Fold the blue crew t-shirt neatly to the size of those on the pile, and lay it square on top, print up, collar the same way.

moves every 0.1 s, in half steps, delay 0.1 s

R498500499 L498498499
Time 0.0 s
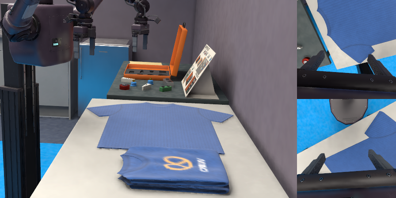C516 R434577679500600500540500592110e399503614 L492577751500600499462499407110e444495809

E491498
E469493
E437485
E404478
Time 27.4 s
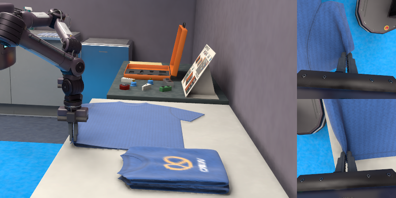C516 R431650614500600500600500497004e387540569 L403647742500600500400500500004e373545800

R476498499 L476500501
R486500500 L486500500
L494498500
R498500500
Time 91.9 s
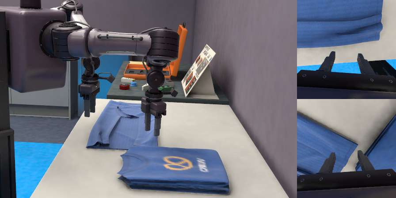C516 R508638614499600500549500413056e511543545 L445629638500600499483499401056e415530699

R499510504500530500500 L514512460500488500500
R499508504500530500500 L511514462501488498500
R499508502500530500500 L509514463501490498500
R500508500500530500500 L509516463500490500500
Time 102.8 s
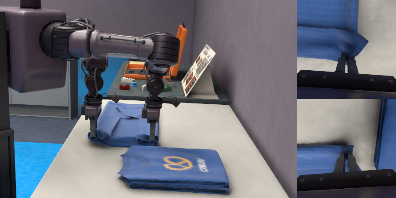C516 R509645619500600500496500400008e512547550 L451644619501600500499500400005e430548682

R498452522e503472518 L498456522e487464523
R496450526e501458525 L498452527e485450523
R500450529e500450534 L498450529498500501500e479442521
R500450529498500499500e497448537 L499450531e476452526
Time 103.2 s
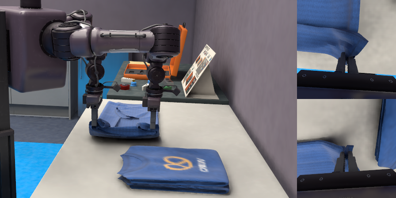C516 R509635624500600500496500400008e513541554 L452634624501600500499500400005e427540687

R499452531e496450541 L499452531498500499500e470446524
R499454533496500501500e493456544 L499456533496500499500e468448524
R499456531e491460545 L499458533496502501500
R497462530496500499500e490464541 L499460531496500501500
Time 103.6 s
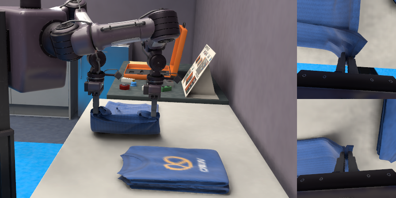C516 R509624631499600498496498400008e512530562 L452623631501600497499497400005e421528692

R498466529496500499500e489472545 L498466529496500501500
R498470527494500500500e487470544 L498472527496500501500
R499474525e488478540 L499476525496500499500
R498478522496500499500e490484535 L497478524496500499500
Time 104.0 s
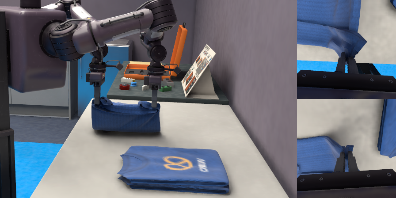C516 R510617637500600494497494400008e509522570 L452616638500600494499494400005e414524698

R497480518496500499500e488484532 L498482520496500501500
R498484514496500499500e490486528 L499486516
R498490508e492492519 L499492510498500499500
L498496501
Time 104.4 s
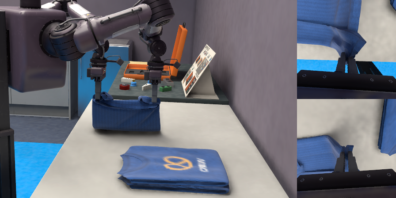C516 R510614641500600492497492400008e507518576 L452612642500600491499491400005e408522702

hold
hold
hold
hold
L498500501
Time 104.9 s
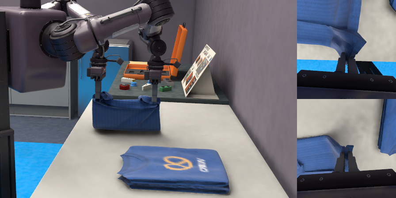C516 R510614641500600492496492400008e506518577 L452612642500600491499491400005e408522703

L498500501
hold
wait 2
B502502500
B507507500
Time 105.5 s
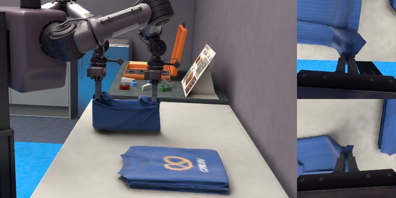C516 R510614641500600492497492400008e506518577 L452613642500600491499491400005e408522703

B515515500
B522523500
B529530500
B535536500
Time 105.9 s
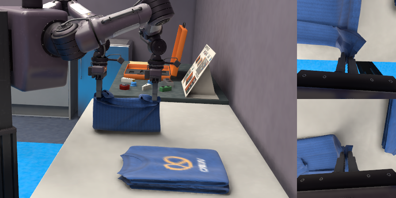C516 R510614651500600492496492400008e507518591 L453612652500600491499491400005e408522717

R498498501 B539540500
B542543500
B545545500
B546546500
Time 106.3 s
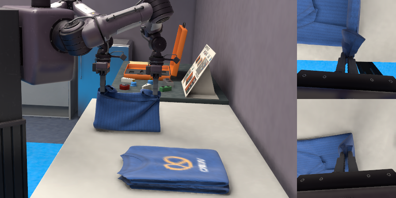C516 R511614674500600492497492400008e508518610 L454613675500600491499491400005e409522736

B545546501
B542544501
B539540500
B535535500
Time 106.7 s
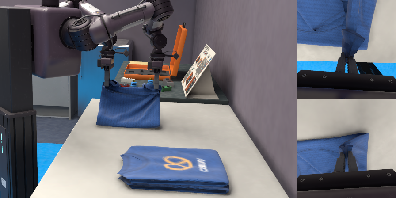C516 R513614703500600491497491400008e509518638 L456613704500600491499491400005e411522764

B529530500
B523524500
B516516500
B508508500
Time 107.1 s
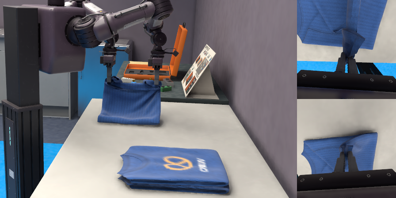C516 R514614723500600491497491400008e510518658 L456613723501600491499491400005e412522784

hold
hold
hold
hold
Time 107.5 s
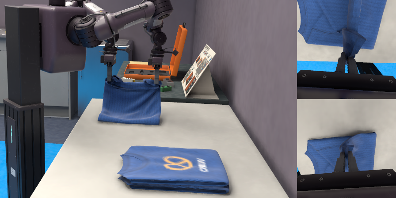C516 R514613725500600492497492400008e511518660 L456612726501600491499491400005e412522786

hold
hold
hold
hold
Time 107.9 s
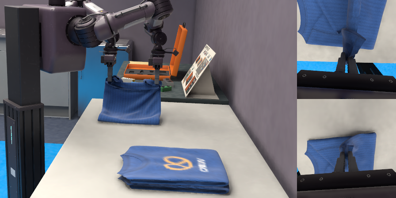C516 R514614725500600491497491400008e511518661 L457613726500600491499491400005e412522786

hold
hold
hold
R498506506498500499500 L498506506498500499500
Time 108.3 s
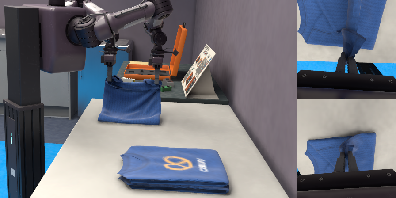C516 R514614725500600492497492400008e511518661 L457612726501600491499491400005e412522786

R497514510496500499500 L497514511496500499500
R496518513496502501500 L497520516494502500500
R495518515496502501500 L497522516494502500500
R498520514494500498500 L497522516
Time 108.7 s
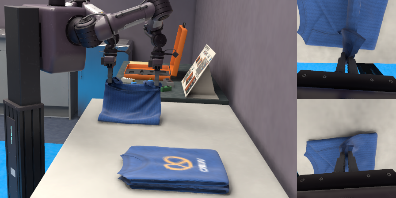C516 R514617727500599489496489401008e510520666 L457616728500599488498488401005e410525789

R498522514494500498500 L497522516494500498500
R497524516494502498500 L497526516494502500500
R499526518494502498500 L497526518494502500500
R498528520494502500500 L498528520492500500500
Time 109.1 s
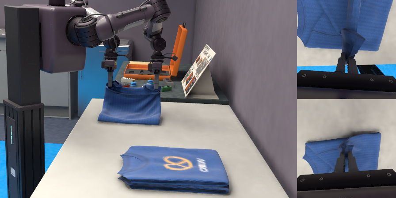C516 R514622730500599485495485401008e509523672 L457621732500599485498485401005e408529792

R498528520494502500500 L498530520492500500500
R498528520494502498500 L496530520492502498500
R498530520494500498500 L496530520492502498500
R498530520494500500500 L498532520492502500500e486516511
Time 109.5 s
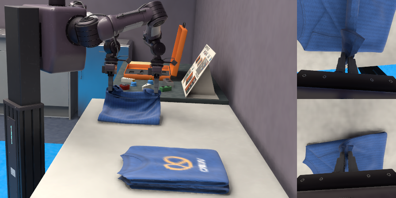C516 R514629735500598480494480402008e506527682 L457628736501598479497479402005e404534795

R499530518494502500500 L498532520492502500500
R499530518494502498500 L500530521492500500500
R497530518494500498500 L499528518492500500500
R497528518494500498500 L499526518494500500500
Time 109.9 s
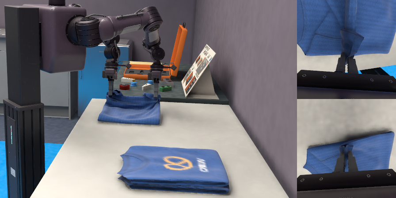C516 R514636740500597475493475403007e501534692 L457635741500596472496472404005e400538798

R497526516494500500500 L499526516494500500500
R498524514494500500500 L499524516492500498500
R500522513496500499500 L500522515492500498500
R499520510496500499500 L498520512494500500500
